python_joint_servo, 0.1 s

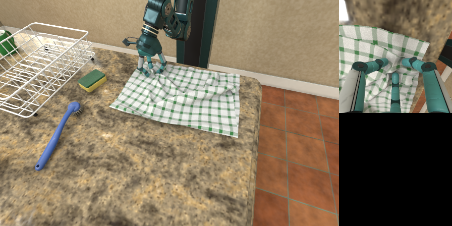R joints 4 13 128 -13 -102 -167, 448 -47 16, 0 0 -100, -92 39 0, 37, tips 0 -28 152, 23 13 152, -23 13 152. Torso joints 675. Camera 988 247 498, -57 -24 -79, -34 94 -4
arm.servo_j([0.063, 0.221, 2.226, -0.220, -1.773, -2.921])
arm.gripper.move(0.037)
arm.move_thumb(0.000, -0.028, 0.152)
arm.move_index(0.023, 0.013, 0.152)
arm.move_middle(-0.023, 0.013, 0.152)
torso.move(0.675)

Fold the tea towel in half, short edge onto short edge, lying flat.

arm.servo_j([0.063, 0.221, 2.225, -0.220, -1.772, -2.921])
arm.gripper.move(0.043)
arm.move_thumb(0.000, -0.030, 0.153)
arm.move_index(0.026, 0.014, 0.152)
arm.move_middle(-0.025, 0.014, 0.152)
